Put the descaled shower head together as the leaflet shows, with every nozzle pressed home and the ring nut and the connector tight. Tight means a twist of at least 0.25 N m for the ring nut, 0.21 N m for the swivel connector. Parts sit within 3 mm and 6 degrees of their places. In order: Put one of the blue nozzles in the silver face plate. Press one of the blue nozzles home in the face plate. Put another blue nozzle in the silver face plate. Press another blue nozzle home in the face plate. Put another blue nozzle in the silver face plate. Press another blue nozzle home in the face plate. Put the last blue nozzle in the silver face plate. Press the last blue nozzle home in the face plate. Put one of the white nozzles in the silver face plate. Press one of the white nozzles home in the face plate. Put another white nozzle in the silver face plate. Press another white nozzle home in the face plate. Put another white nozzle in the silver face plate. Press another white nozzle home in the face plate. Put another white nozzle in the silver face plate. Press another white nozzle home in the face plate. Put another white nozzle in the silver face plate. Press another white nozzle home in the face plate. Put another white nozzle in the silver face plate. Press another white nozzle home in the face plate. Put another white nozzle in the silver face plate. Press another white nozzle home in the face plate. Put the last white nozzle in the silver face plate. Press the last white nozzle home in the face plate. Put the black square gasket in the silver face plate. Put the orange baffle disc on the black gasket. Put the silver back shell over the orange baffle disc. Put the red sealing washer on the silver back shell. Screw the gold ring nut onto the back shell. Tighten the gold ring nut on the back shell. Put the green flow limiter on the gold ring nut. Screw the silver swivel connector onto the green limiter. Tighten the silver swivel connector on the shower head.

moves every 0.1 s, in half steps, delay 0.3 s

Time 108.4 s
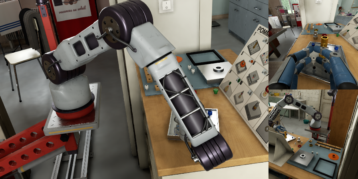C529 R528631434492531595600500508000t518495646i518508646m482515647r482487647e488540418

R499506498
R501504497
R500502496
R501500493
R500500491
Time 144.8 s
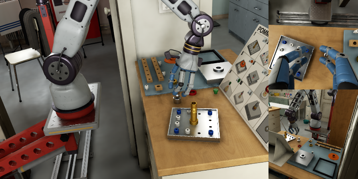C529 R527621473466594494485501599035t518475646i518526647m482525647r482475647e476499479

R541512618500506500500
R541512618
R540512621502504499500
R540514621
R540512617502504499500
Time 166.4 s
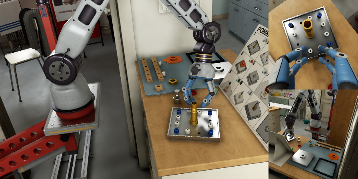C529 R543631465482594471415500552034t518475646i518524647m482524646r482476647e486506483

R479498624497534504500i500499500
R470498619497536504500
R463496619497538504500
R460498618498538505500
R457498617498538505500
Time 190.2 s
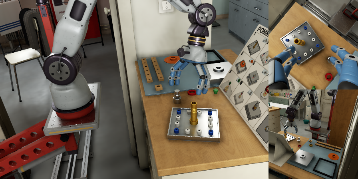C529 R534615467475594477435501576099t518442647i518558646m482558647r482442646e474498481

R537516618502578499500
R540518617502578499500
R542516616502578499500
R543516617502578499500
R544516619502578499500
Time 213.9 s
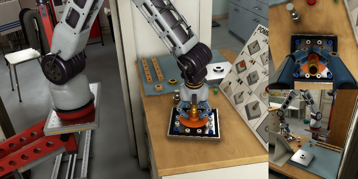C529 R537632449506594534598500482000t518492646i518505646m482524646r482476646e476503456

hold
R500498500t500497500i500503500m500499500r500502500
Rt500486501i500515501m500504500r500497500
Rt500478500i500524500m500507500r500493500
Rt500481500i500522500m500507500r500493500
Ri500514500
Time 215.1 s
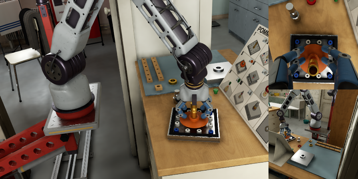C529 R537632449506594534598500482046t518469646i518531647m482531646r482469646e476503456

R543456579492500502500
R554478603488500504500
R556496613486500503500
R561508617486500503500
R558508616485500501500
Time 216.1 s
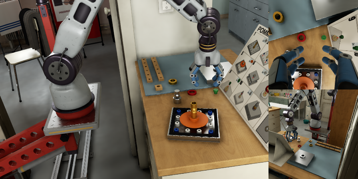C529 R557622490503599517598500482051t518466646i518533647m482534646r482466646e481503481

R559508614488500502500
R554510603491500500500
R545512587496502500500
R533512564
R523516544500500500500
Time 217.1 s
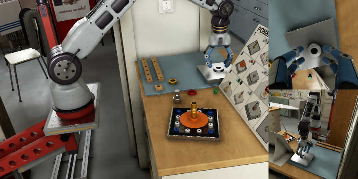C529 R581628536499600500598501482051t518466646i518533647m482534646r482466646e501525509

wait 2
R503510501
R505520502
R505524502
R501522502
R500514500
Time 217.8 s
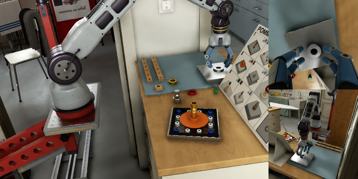C529 R581629536500600500598500482051t518466646i518533647m482534646r482466646e501525509

hold
hold
hold
R500502500t500503500i500496500m500497500r500503500
Rt500505500i500495500m500495500r500505500
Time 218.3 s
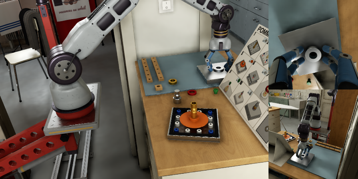C529 R582633536500600500598500482051t518466646i518533647m482534646r482466646e502527510

Ri500495500
Rt500505500i500495500m500495500r500505500
Rt500505500i500495500m500495500r500505500
Rt500505500i500495500
Rt500505500i500495500m500496500r500504500
Rt500504500i500495500m500496500r500504500
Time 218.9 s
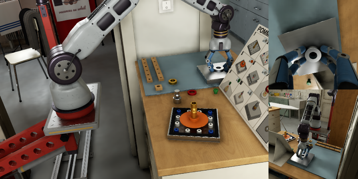C529 R582633536500600500598500482039t518473646i518527647m482529646r482472646e502527510

Rt500499500i500495500m500496500r500505500
Rt500503499i500495499m500496499r500504499
Rt500510497i500487495m500487496r500513496
Rt500513496i500483494m500484495r500517495
Ri500484494r500516495
hold
R500500500
hold
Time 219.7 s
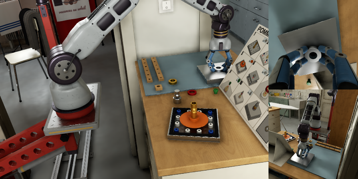C529 R582634537500600500598500482027t519478646i518521646m482523646r482476646e502527510

hold
R500496500
R497490499i500483494m500484495r500517494
R487472498t500512496
R473454491t500513495i500481492m500481493r500519493
R443450482499502498500t500515494i500478491m500479492r500521492
R415460472500504500500r500522492
R403470465500506500500m500479492
R404478458500508500500t499514495
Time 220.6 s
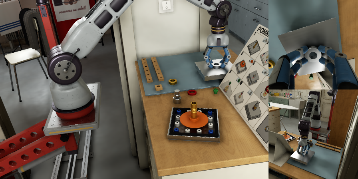C529 R578627535500600500598500482026t519479646i518521646m482523646r482477646e499523509

R411478445500510500500
R422478428499510503500
R443476412499510503500
R461476403499512503500
R475476396500512500500
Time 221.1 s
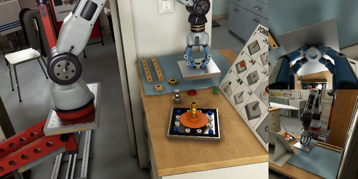C529 R553620523501600500597499475026t519479646i518521646m482523646r482477646e481504502

R481478395500512500500
R485478393498512501500
R485478393498510501500
R486476395498510501500
R486478395498510501500
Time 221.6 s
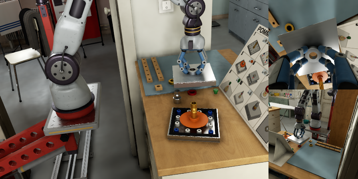C529 R544614496501600501593500465026t519479646i518521646m482523646r482477646e469495489

R485478393498508501500
R485478393500508500500
R487484401500506500500
R487494410498504501500
R491508435
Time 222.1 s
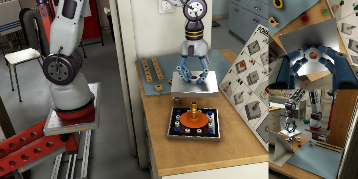C529 R541608467500600500590500457026t519479646i518521646m482523646r482477646e463493478

R495518460
R498514483
R499504494
hold
hold
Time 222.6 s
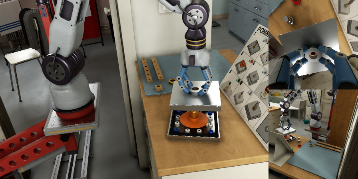C529 R538609449500600500589500454026t519479646i518521646m482523646r482477646e463493471

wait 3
R495510491
R492520484
R490526485
R493524490
R497518495
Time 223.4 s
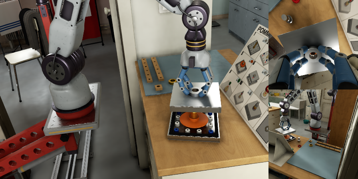C529 R538610448500600500589500454026t519479646i518521646m482523646r482477646e464494470

R499510498
R500504500
R500504500
R500506500
R500508500
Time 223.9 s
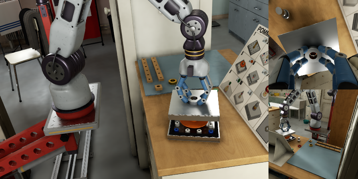C529 R537616446500600500589500454026t519479646i518521646m482523646r482477646e466495469

hold
hold
hold
R500516500
R500532500
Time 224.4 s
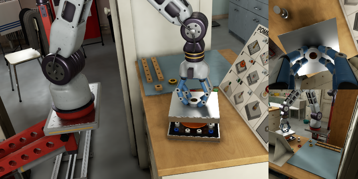C529 R537618446500600500589500454026t519479646i518521646m482523646r482477646e467495468

R500540500
R498538501
R498546501
R500542500
R500518500
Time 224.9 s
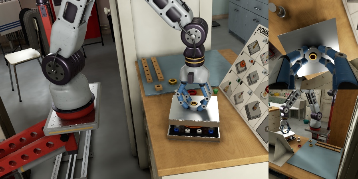C529 R537622446500600499589499454026t519479646i518521646m482523645r482477645e469497467

R500512500
R500504500
hold
hold
Rt500507498i500489497m500489497r500511497
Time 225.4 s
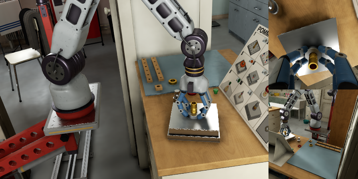C529 R537630446500600500589500454026t519479646i518521646m482523645r482477646e474500466

Rt500501500i500499500m500499500r500501500
R500500500t500499500i500501500m500501500r500499500
hold
Rt500499500
Ri500501500m500501500r500499500
Rt500495500i500505500m500505500r500495500
Rt500490500i500511500m500510500r500490500
Rt500490500i500514500m500510500r500491500
Rt500494500i500513500m500505500r500495500
R500498500t499500500i500507500m500500501r500501500
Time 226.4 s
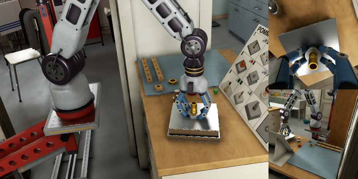C529 R537630446500600500589500454036t519474646i518525646m482527646r482472646e474500466

R503478505502498499500t500501500
R510458515504496498500i500497500
R527460543510492497500i500495500m500499500
R545476574517486493500
R552496595524480490500
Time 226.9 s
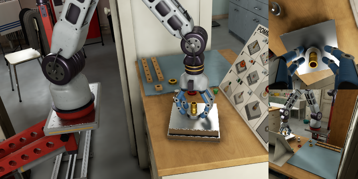C529 R537627447501600500589499455055t518467646i518538646m482533647r482467646e473499466

R548512601530476489500
R537522607533474490500
R521524613536474490500
R501524614534476491500
R487526610530478493500
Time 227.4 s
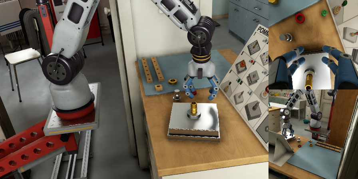C529 R548624469506598520596500471051t519467646i518533646m482533647r482468646e475499471

R481524598523484497500
R482522582517490498500
R484520560
R489520540504498500500
R494514519
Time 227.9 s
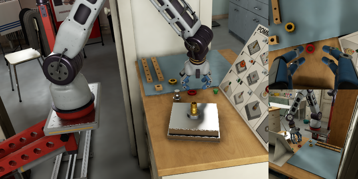C529 R547630498505590544599500489050t519467646i518533646m482533647r482468646e482503476

hold
hold
hold
hold
hold
hold
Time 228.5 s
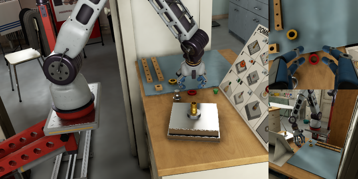C529 R545634505504588547600500491050t519467646i518533646m482533647r482468646e484504479

R502510499
R504522498499500498500
R502524499
R500520500
R500516500
R500510500
R500504500
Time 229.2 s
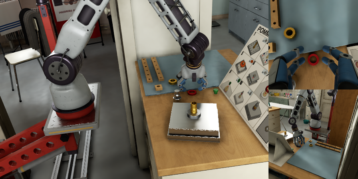C529 R545637505505588547600500491050t519467646i518533646m482533647r482468646e486506479

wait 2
R500502500t500503500i500497500m500497500r500503500
Rt500504500i500496500m500495500r500504500
Rt500505500i500496500
Rt500504500i500496500m500495500r500504500
Rt500504500i500496500m500495500r500504500
Rt500504500i500496500m500495500r500504500
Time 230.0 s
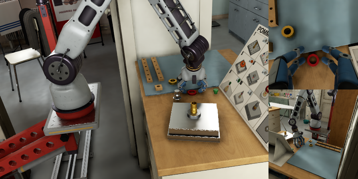C529 R546639505505588547600499491046t519469646i518531646m482531647r482469646e487507479

Rt500504500i500496500m500495500r500504500
Rt500504500i500496500m500495500r500504500
Rt500504500i500496500m500495500r500504500
Rt500504500i500496500m500495500r500504500
Rt500504500i500496500m500499500r500499500
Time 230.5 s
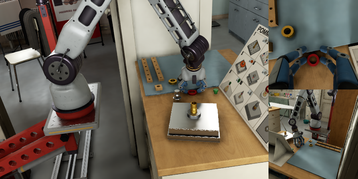C529 R546639505505588547600499491034t519476646i518526646m482526647r482474646e487507479

Rt500504500i500496500
Rt500504500i500496500
Rt500504500i500496500
Rt500504500i500496500
Rt500504500i500496500
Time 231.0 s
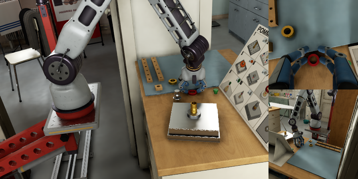C529 R546639505505588547600499491022t519482646i518520646m482525647r482474646e487507479

Rt500504500i500496500
Rt500504500i500496500
Rt500504500i500496500
Rt500504500i500496500
Rt500504500i500496500
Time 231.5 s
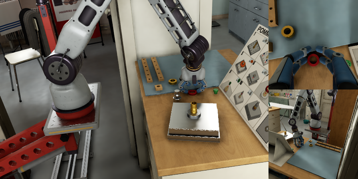C529 R546639505505588547600499491009t519489646i518514646m482525647r482474646e487507479

Rt500504500i500496500
Ri500496500
Rt499500500i500497500
Rt500503498i500495497m500494498r500505499
Ri500495497
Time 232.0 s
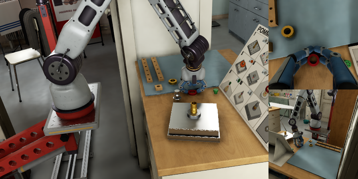C529 R546639505505588547600499491000t519495647i518509647m482525647r482474646e487507479

Rm500494499r500505499
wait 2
R500498500
R500492500
R498472496500498500500
R498452488500494500500
R493436461500482500500
R487432432501470502500
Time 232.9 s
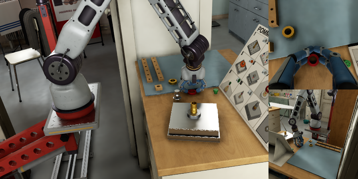C529 R545638505505588547600500491000t519495646i518508646m482523647r482475646e487507479

R483440407501458502500
R481452395498450501500
R479460387498446501500
R479462387501446502500
R482466388501448502500i500496499
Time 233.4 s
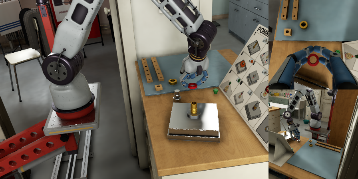C529 R542622489493588547599499516000t519495646i518508646m482523647r482475646e479502473

R481466390499454503500
R484474400499464503500
R485486415498476501500i500496498
R490506442500488500500t500502499
R496516466
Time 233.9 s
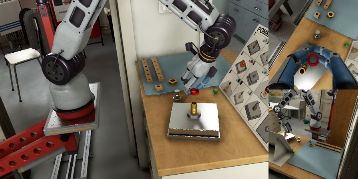C529 R537612459473588539582500558000t519495646i518508646m482523647r482475646e479504462

R499514485498498501500
hold
hold
hold
hold
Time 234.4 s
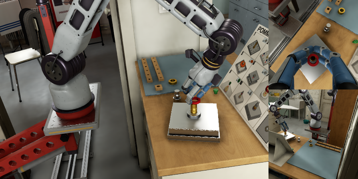C529 R535613448470588536577500564000t519495646i518508646m482523647r482475646e481507456

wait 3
R499506503i500497499
R496510505
R497510504
R499508503
R500508500
R500508500
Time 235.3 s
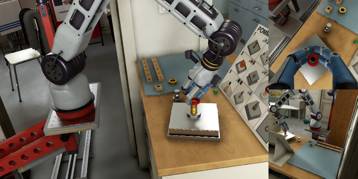C529 R534614448470588536577500564000t519495646i518508646m482523647r482475646e481507457

hold
hold
hold
R500516500
R500532500
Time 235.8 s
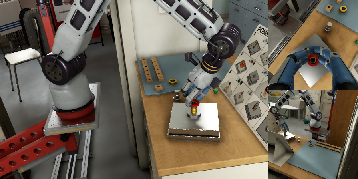C529 R534616448470588536577500564000t519495646i518508646m482523647r482475646e482507457

R500536500
R498528501
R500522500
R500516500
hold
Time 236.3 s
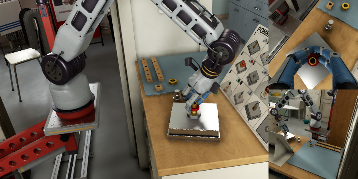C529 R534621448470588536577500564000t519495646i518508646m482523647r482475646e484509456

R500502500
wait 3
R500500500t500496500i500503499m500498499r500502499
Rt500483501i500515501m500504500r500497500
Rt500475501i500524501m500508501r500494501
Rt500478500i500522501m500509500r500493501
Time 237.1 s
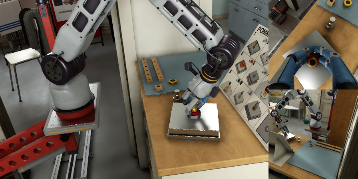C529 R534625449470589536577500564000t519495646i518508646m482523646r482475646e485510455

Ri500513500m500506500r500495500
hold
Rt500499500i500501500
hold
hold
